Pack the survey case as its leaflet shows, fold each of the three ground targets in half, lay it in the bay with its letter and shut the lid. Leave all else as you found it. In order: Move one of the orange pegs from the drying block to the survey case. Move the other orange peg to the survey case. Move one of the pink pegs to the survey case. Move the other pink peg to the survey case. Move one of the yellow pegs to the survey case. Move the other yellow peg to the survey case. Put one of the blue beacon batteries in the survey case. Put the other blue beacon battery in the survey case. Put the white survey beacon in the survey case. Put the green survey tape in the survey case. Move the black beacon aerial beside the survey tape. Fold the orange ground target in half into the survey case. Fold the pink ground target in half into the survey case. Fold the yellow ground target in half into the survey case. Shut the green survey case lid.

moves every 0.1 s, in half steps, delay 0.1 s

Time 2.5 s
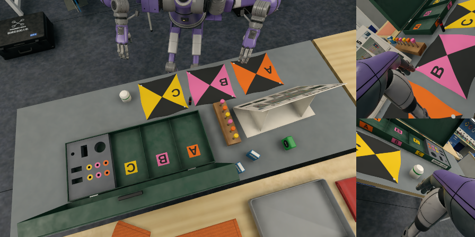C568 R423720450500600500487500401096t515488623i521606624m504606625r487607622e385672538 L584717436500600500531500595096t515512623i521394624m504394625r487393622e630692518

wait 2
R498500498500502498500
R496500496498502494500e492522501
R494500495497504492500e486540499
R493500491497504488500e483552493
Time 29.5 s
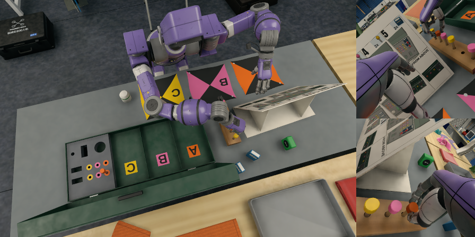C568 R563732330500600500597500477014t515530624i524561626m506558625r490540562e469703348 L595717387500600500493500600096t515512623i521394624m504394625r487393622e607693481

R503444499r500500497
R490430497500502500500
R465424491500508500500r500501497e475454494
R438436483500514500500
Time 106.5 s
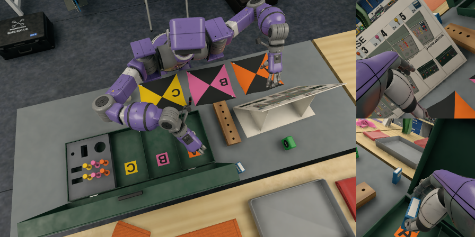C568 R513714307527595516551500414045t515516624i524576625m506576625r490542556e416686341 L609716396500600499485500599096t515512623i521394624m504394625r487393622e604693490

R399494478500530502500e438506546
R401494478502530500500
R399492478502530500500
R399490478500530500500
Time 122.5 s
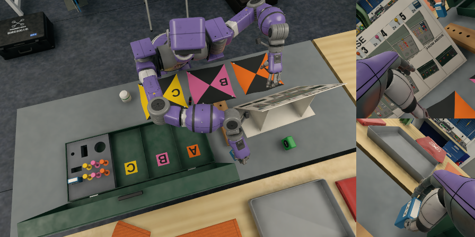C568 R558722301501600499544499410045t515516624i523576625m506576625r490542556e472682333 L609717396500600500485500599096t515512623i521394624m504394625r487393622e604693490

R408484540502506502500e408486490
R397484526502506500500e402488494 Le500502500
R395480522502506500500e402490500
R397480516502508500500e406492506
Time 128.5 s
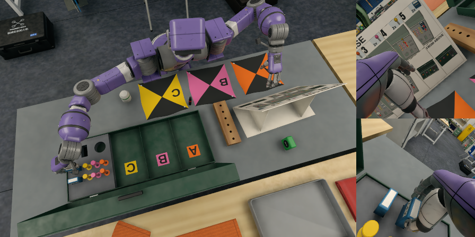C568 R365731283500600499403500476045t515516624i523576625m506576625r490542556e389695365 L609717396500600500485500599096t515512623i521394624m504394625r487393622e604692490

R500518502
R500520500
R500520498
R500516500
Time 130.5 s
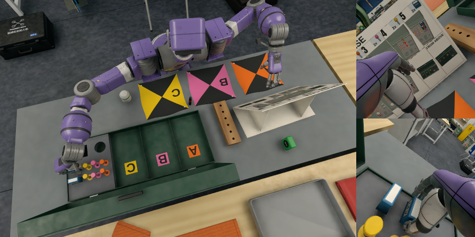C568 R365736283500600499403500476054t515512624i524581626m506581625r490540563e388696365 L609717396500600500485500599096t515512623i521394624m504394625r487393622e604692490

Rr500500503
R500486500
R500462500
R500444500
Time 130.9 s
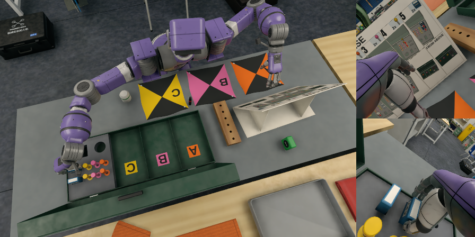C568 R365733283500600499403500476054t515512624i524581626m506581625r490540566e389696365 L609717396500600500485500599096t515512623i521394624m504394625r487393622e604692490

R500438500
R502450500
R500476500
R500494500
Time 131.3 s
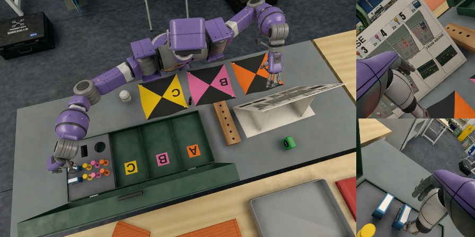C568 R365723284500600499403500476054t515512624i524581626m506581625r490540566e390694364 L609717396500600500485500599096t515512623i521394624m504394625r487393622e604692490

hold
hold
R506492508t500495500i500506500m500506500
R509482516500498500500t500489500i500512500m500512500
R515480525500490500500i500511500m500511500
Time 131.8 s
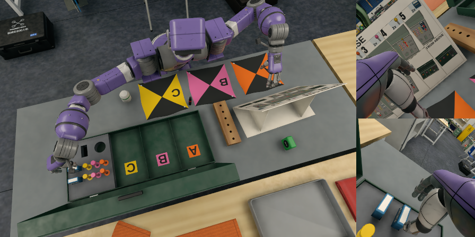C568 R366722285500600499403500476060t515509624i524584626m506584625r490540566e389694365 L609717396500600500485500599096t515512623i521394624m504394625r487393622e604692490

R517484531502480500500t500493500
R521492533502472500500
R521496531500466500500
R521498529500464500500
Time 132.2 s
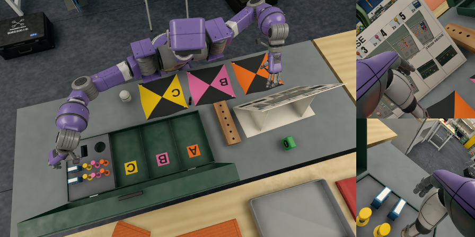C568 R370719291499600499408499461078t515500624i524593626m506593625r490540566e384696373 L609717396500600500485500599096t515512623i521394624m504394625r487393622e604692490

R521498529500464498500
R521500529500464498500
R521500529500464498500
R523500529502464500500
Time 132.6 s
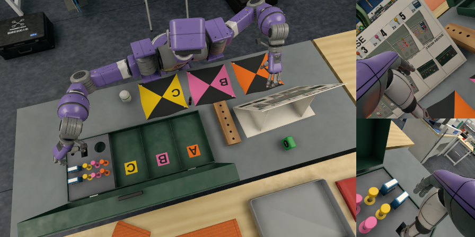C568 R374719296500600499419499441078t515500624i524593626m506593625r490540566e381697381 L609717396500600500485500599096t515512623i521394624m504394625r487393622e604692490

R523500527502466500500e491516536 Le500498500
R523500527500466498500e491520534
R521500527500464498500
R519502529500464500500
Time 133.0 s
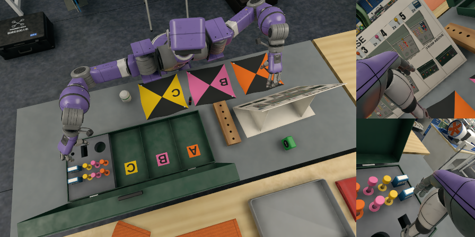C568 R379719303500600500440500420078t515500624i524593626m506593625r490540566e378701391 L609717396500600500485500599096t515512623i521394624m504394625r487393622e604693490

R521500529500464500500
R523500531500464498500
R523500531500464498500
R523500531500466498500
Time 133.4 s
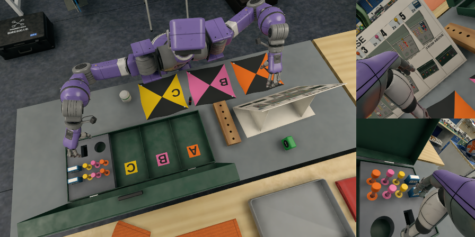C568 R384719309500600499462499407078t515500624i524593626m506593625r490540566e377704399 L609717396500600500485500599096t515512623i521394624m504394625r487393622e604693490

R525500531500466500500
R531502535502464500500
R537504537502464498500
R542504540500464498500
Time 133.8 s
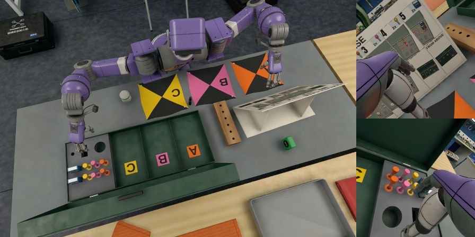C568 R388719315500600500484499401078t515500624i524593626m506593625r490540566e376706404 L609717396500600500485500599096t515512623i521394624m504394625r487393622e604693490

R542504540500464500500
R544504542502464500500
R544504542502464498500
R542504540500466498500
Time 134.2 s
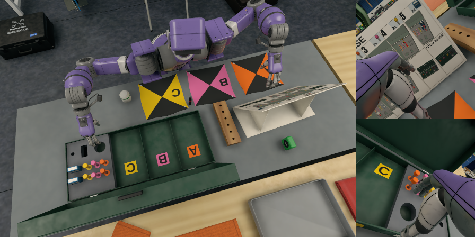C568 R399720325500600500514500401078t515500624i524593626m506593625r490540566e377709411 L609717396500600500485500599096t515512623i521394624m504394625r487393622e604693490

R542504540500464498500
R542504540502464500500e501502522
R544506542502464500500e503498522
R544506542500464500500 Le500500500
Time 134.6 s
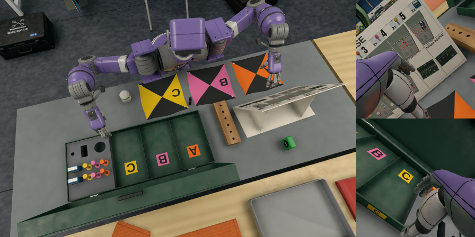C568 R408721333500600500539500408078t515500624i524593626m506593625r490540566e377710416 L609717396500600500485500599096t515512623i521394624m504394625r487393622e604692490

R544506540500464498500e503508516
R546506542502464498500e501506514
R544502542502466498500e502502512
R539504538502470500500e502510504
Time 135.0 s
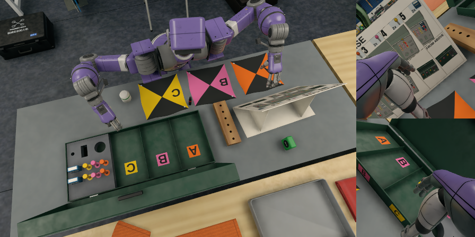C568 R417722342500600500561500421078t515500624i524593626m506593625r490540566e378712419 L609717396500600500485500599096t515512623i521394624m504394625r487393622e604693490

R533502529500474500500
R525504521500480500500
R517502515502486498500
hold
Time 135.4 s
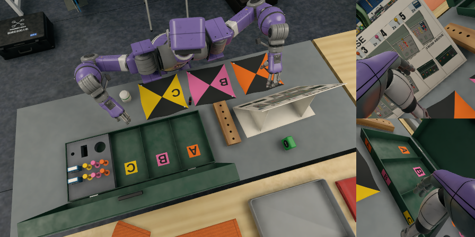C568 R423723348500600500574500433078t515500624i524593626m506593625r490540566e378713419 L609717396500600500485500599096t515512623i521394624m504394625r487393622e604692490

R502500500500498500500
hold
hold
B499500500
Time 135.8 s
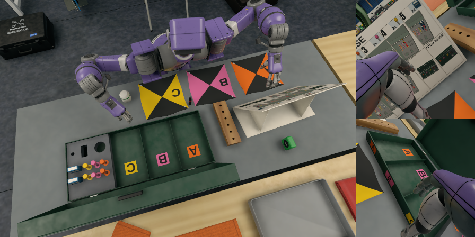C568 R424723348500600500575500434078t515500624i524593626m506593625r490540566e378713419 L609717396500600500485500599096t515512623i521394624m504394625r487393622e604692490

B491503497
B477507492
B463512487
B452516484
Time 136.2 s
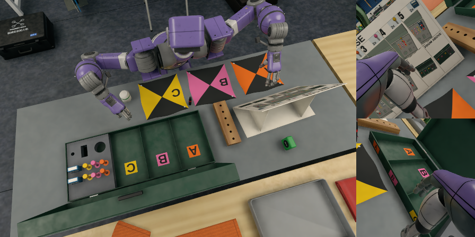C568 R422723358500600500574500432078t515500624i524593626m506593625r490540566e377712430 L608717401500600500487500599096t515512623i521394624m504394625r487393622e605692497

B447518483
B450516484
B458513486
B472509490
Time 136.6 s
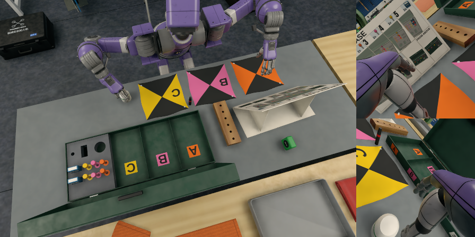C568 R418722384500600500570500429078t515500624i524593626m506593625r490540566e377713457 L605716419500600500492500600096t515512623i521394624m504394625r487393622e607692513

hold
hold
hold
hold
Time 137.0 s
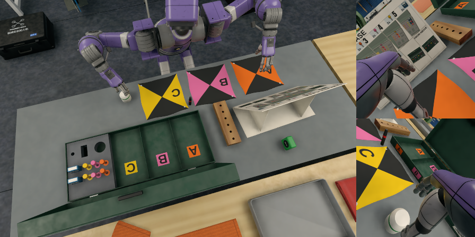C568 R418723387500600500570500428078t515500624i524593626m506593625r490540566e377713462 L605717420500600500493500600096t515512623i521394624m504394625r487393622e607692515

hold
hold
hold
R500508500
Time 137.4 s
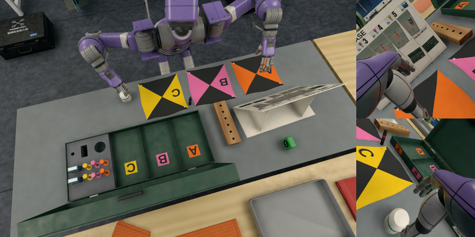C568 R418723387500600500570500429078t515500624i524593626m506593625r490540566e377713461 L605717420500600500492500600096t515512623i521394624m504394625r487393622e607692515

R498518502
R498530502
R496540500
R498544502
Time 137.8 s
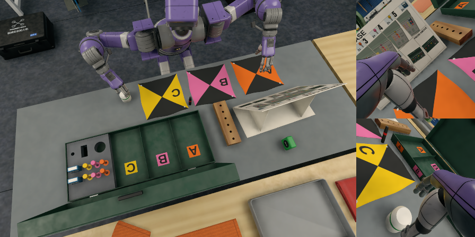C568 R417727387500600500570500429078t515500624i524593626m506593625r490540566e378713463 L605717420500600500492500600096t515512623i521394624m504394625r487393622e607692515

R498544502e511514518
R500544500e509516516
R500544500e509512516
R500536500
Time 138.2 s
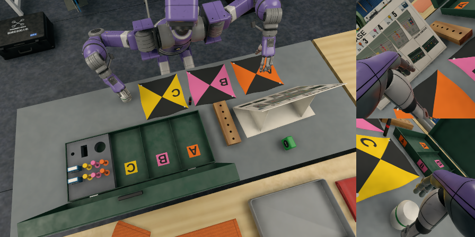C568 R417738387500600500570500429078t515500624i524593626m506593625r490540566e380716468 L605717420500600500493500600096t515512623i521394624m504394625r487393622e607693515

R502524500
hold
R500504500500498500500
hold
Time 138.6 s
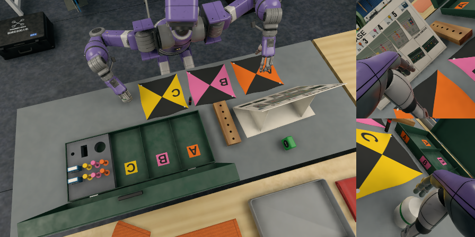C568 R417741387500600500570500429078t515500624i524593626m506593625r490540566e380717470 L605717420500600500492500600096t515512623i521394624m504394625r487393622e607692515

R500500500500500500500
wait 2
R500502500t500505500i500497500m500495500
R500504500
Rt500505500i500497500m500495500
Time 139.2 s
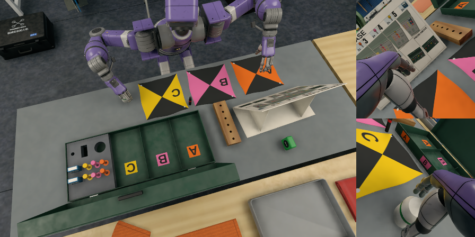C568 R417742387500600500570500429071t515503624i524591626m506589625r490540566e380717470 L605717420500600500492500600096t515512623i521394624m504394625r487393622e607692515

Rt500504500i500497500m500495500
Rt500504500i500497500m500495500
Rt500504500i500497500m500495500
Rt500504500i500497500m500495500
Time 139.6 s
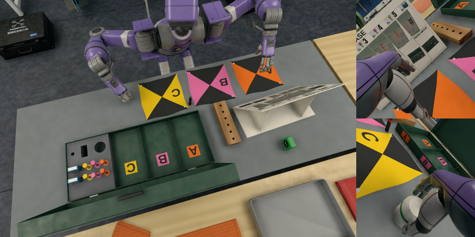C568 R417742387500600500570500429062t515508624i524587626m506584625r490540566e380717470 L605717420500600500492500600096t515512623i521394624m504394625r487393622e607692515

Rt500504500i500497500m500495500
Rt500504500i500496500m500495500
Rt500504500m500495500
Rt500499500i500496500m500495500
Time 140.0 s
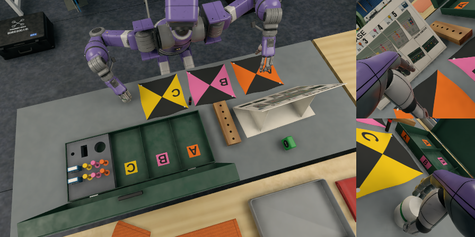C568 R417742387500600500570500429054t515511625i524582626m506578625r490540566e380717470 L605717420500600500492500600096t515512623i521394624m504394625r487393622e607692515

Ri500496500m500501500
Ri500496500m500501500
Ri500495500
Ri500495500
Rt500501500i500499500m500499500
R500498500t500509499i500496499m500496499r500500499
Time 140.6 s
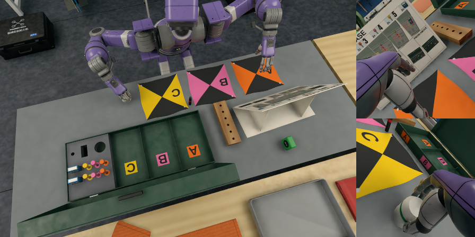C568 R417742387500600500570500429053t515510624i524577626m506579625r490540566e380717470 L605717420500600500492500600096t515512623i521394624m504394625r487393622e607692515

R498488500t501517498i499492498m500492498r500500497
R498476498t501521497i499489498m500490497
R498456496m500491498r500500497e491494478
R496440492t501521497i499488498m500490498r500500497e487490468
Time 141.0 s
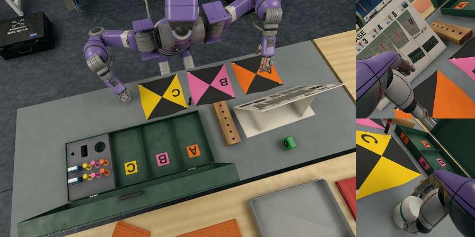C568 R417738387500600500570500429049t515513624i524577625m506577625r490540563e380716469 L605717420500600500492500600096t515512623i521394624m504394625r487393622e607692515

R491428480500504500500e482480455
R487428464500508500500r500500497e480472445
R480450443500516500500e482470441
R473474423500524500500r500501497e486470440
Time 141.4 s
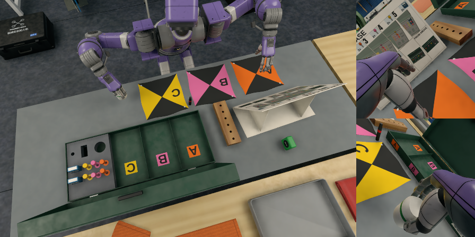C568 R414723380500600500566500425049t515512624i524576625m506576625r490540559e376711457 L605717420500600500492500600096t515512623i521394624m504394625r487393622e607692515

R471494415500528500500e488472444 Le500500500
R469498411500528500500e492472442
R469500413500528500500r500501499e494478444
R469500411498528502500e498476444
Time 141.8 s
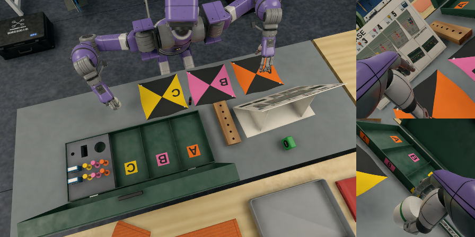C568 R409722364501600501552500415049t515512624i524576625m506576625r490541557e374706448 L605717420500600500493500600096t515512623i521394624m504394625r487393622e607692515

R469502409498528502500e500478442
R469500409498528502500r499501499e504478440
R467502409498530502500e506480438
R467500409498530502500
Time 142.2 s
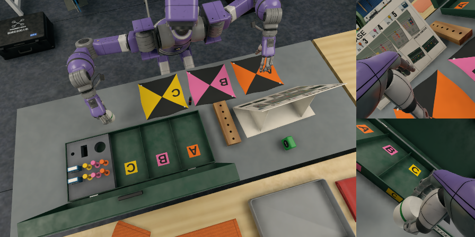C568 R402722345500600501534501406049t515512624i524576625m506576625r490542556e374701435 L605717420500600500492500600096t515512623i521394624m504394625r487393622e607692515

R469502411498528502500
R471502413498528500500
R471502415498528500500
R471504419498526502500
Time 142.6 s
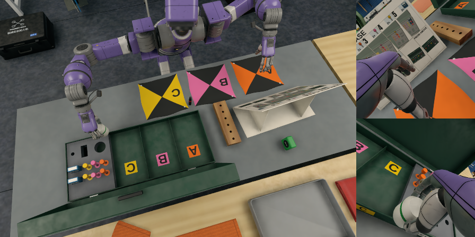C568 R396723324501600501511500401048t515512624i524576625m506576625r489543556e378696418 L605717420500600500492500600096t515512623i521394624m504394625r487393622e607692515

R476514429498522502500
R482524443498516502500
R487526464
R489524480
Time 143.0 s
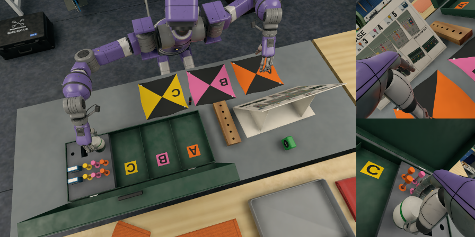C568 R392727312501600500500500400048t515512624i524576625m506576625r489543556e382695408 L605717420500600500492500600096t515512623i521394624m504394625r487393622e607692515

hold
R498504498
hold
Rt502522497
hold
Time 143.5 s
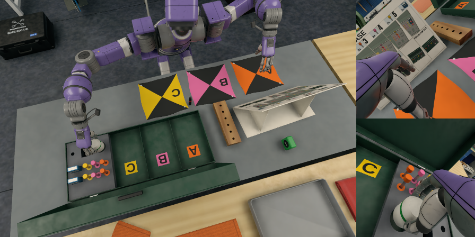C568 R391729311500600500500500400048t515512624i524576625m506576625r489543556e383695408 L605717420500600500492500600096t515512623i521394624m504394625r487393622e607692515

hold
R500502502
R498504504
R498508504
R498512504
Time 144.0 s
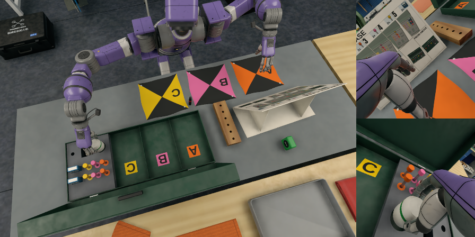C568 R391729311500600500500500400048t515513624i524576625m506576625r489543556e382695408 L605717420500600500492500600096t515512623i521394624m504394625r487393622e607692515

R500514504
R500516502
R500516500
R500514500
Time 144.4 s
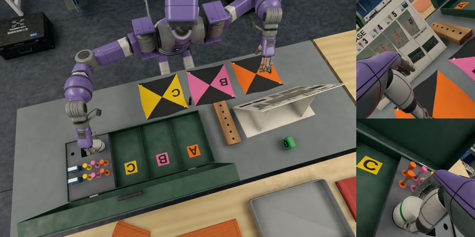C568 R391733312500600500500500400048t515513624i524576625m506576625r489543556e382696409 L605717420500600500492500600096t515512623i521394624m504394625r487393622e607692515

R500510502
R500506502
R500502500
hold
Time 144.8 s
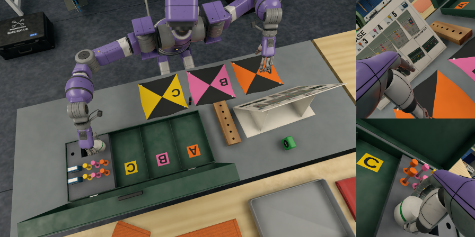C568 R391735312500600500500500400048t515513624i524576625m506576625r489543556e382696410 L605717420500600500492500600096t515512623i521394624m504394625r487393622e607692515

hold
R500502500
R500506500
R500514500
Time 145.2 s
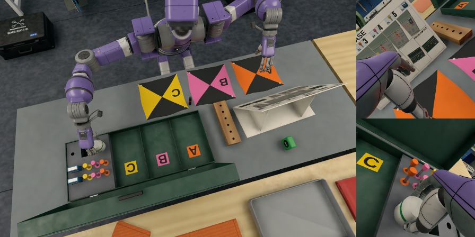C568 R391735312500600500500500400048t515513624i524576625m506576625r489543556e382696410 L605717420500600500492500600096t515512623i521394624m504394625r487393622e607692515

R500518500
R500518500
R500516500
R500514502
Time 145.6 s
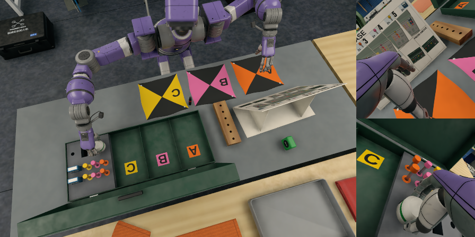C568 R391739312500600500500500400048t515513624i524576625m506576625r489543556e381697410 L605717420500600500492500600096t515512623i521394624m504394625r487393622e607692515

R500512502
hold
R500506500
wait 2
Rt501511499i499494499m500495499
Rt501500500i500499500m500499500
Rt500499500i500501500m500501500
Rt500499500i500502500m500502500
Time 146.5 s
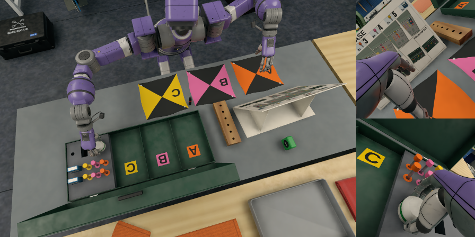C568 R391740312500600499500499400051t516511624i525577625m506577625r489543556e381697410 L605717421500600500492500600096t515512623i521394624m504394625r487393622e607692515

Rt500499500i500502500m500502500
Rt500498500i500503500m500503500
Rt500494500i500508500m500508500r500499504
Rt500496500i499507500r501498506
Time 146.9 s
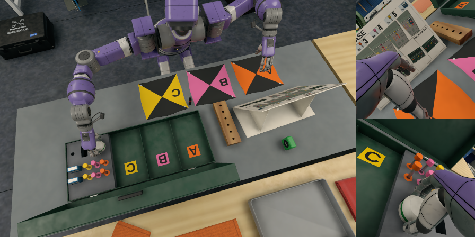C568 R391741312500600500500500400056t515509624i525580625m506580625r489543556e381697410 L605717420500600500492500600096t515512623i521394624m504394625r487393622e607692515

Rt500499500r501497507
Rr500499505
Rr500500504
hold
